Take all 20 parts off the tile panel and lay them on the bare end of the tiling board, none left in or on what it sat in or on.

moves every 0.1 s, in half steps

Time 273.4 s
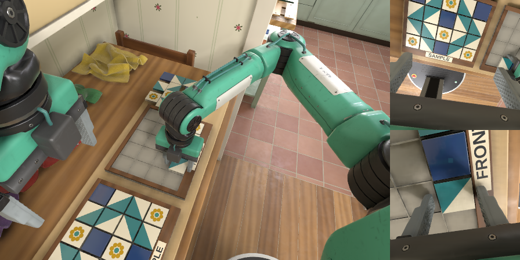C551 R500641330500600500595500468057e571584392 L462573285500600500525500597110e471558201

hold
R503500497501500501485
hold
hold
R499498499
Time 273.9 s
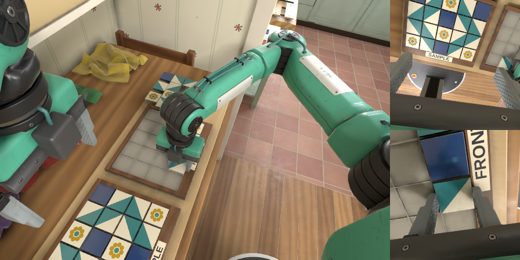C551 R501641330500600500595500468045e571584392 L463573285500600500525500597110e471557201

R499492499
R501480499500500500495
R503472503
R506470511
R510474530
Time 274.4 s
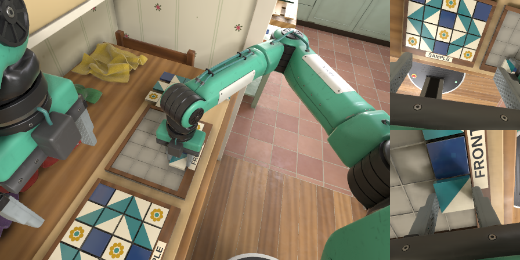C551 R501637332500600500595500468045e572583392 L462573285500600500525500597110e471558201

R516482552
R522490572
R524496585
R527498590500500500500
R527498593e571494505
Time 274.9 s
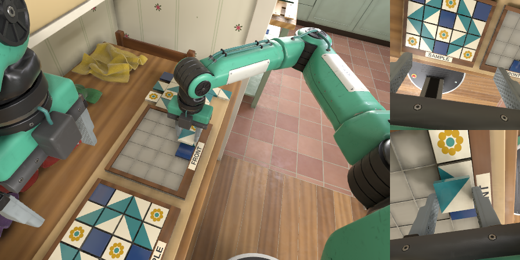C551 R507635354500600500595500468045e589582395 L463573285500600500525500597110e471558201

R527498593e564490503
R527498593
R527500587
R524504579
R518514559
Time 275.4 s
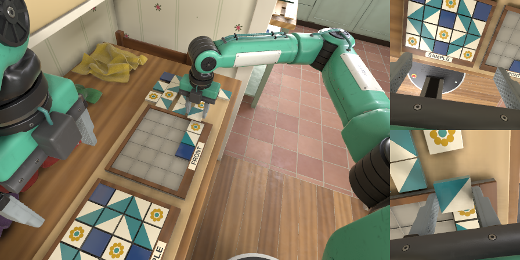C551 R513636377500600500595500468045e604581394 L463573285500600500525500597110e471557201

R512522539
R507524521
R504526507
R503522500
R503516500
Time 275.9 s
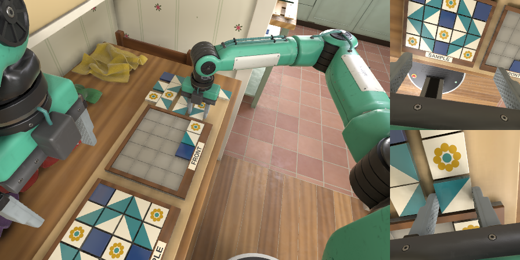C551 R514643382500600500595500468045e607582394 L462573285500600500525500597110e471557201

R501508501
R503502500
hold
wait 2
R501498499500500500515
R501498499500500500512
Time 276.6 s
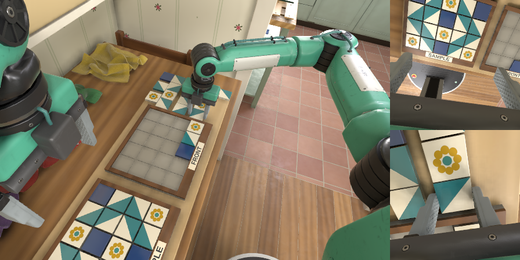C551 R515644382500600500595500468053e607582394 L462573285500600500525500597110e471557201

hold
hold
R501490496
R501476496
R498464493
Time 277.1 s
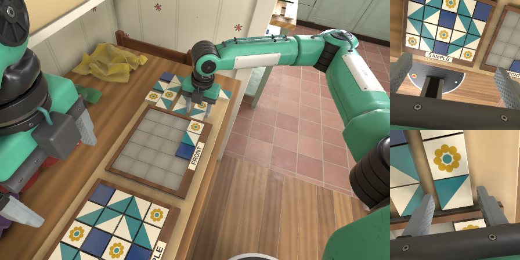C551 R514641382500600500595500468057e607582394 L462573285500600500525500597110e471557201

R497458483
R494462466
R488474446
R482488427
R479494413
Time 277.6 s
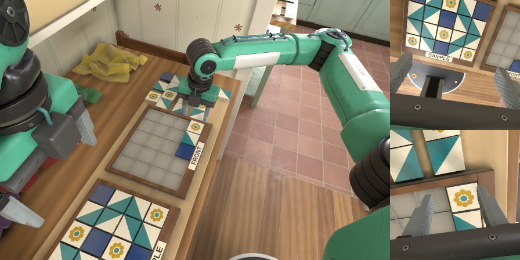C551 R511635369500600500595500468057e602582395 L462573285500600500525500597110e471557201

R478496406e443500504
R479498404e438498501
R480500408e439500499
R483504420e438504495
R486510437
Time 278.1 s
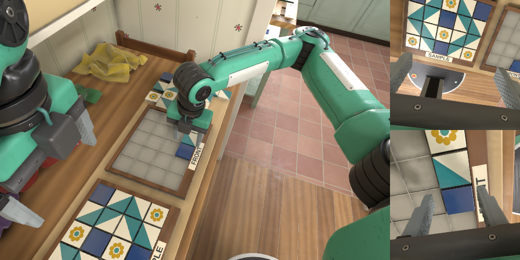C551 R506635348500600500595500468057e587582394 L462573285500600500525500597110e471557201

R491516458
R495514476
hold
hold
hold
R501512499
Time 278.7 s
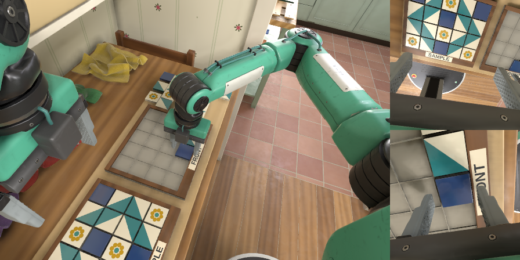C551 R504638342500600500595500468057e582583394 L463573285500600500525500597110e471557201

R503524500
R503518500
hold
hold
R501498499500500500485
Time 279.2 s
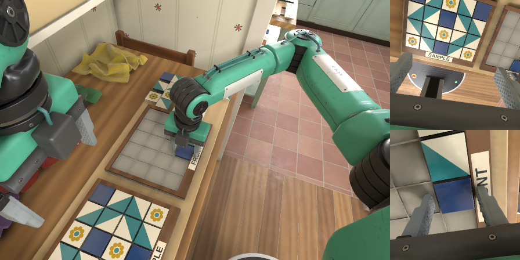C551 R505642342500600500595500468057e582584394 L463573285500600500525500597110e471557201

hold
hold
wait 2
R501498499501500501495
hold
hold
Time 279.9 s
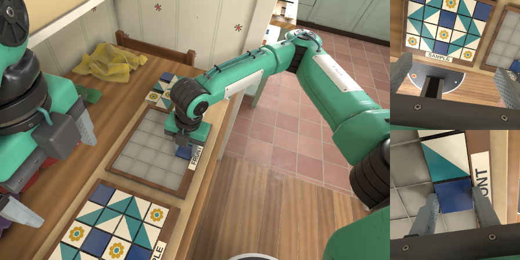C551 R505641342500600500595500468045e583584394 L462573285500600500525500597110e471557201

R501486499
R501474499500500500500
R506470506
R514472517
R525478538
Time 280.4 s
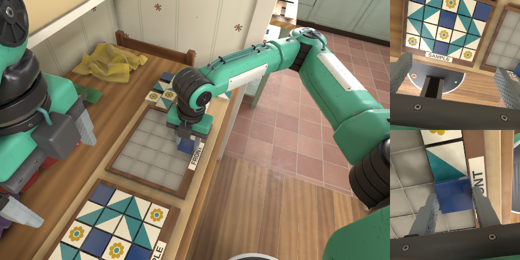C551 R506636345500600500595500468045e585582394 L462573285500600500525500597110e471557201

R535486556
R545494572
R551496580
R552498584
R549498584
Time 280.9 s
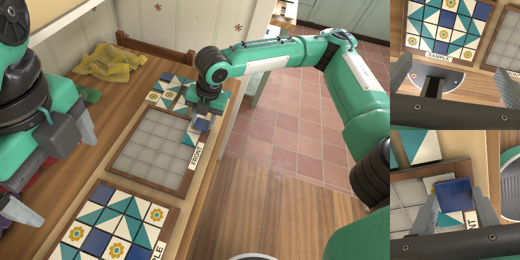C551 R519635367500600500595500468045e606581394 L463573285500600500525500597110e471557201

R551498586
R551498586
R552498584
R551498583
R546504576e545498488
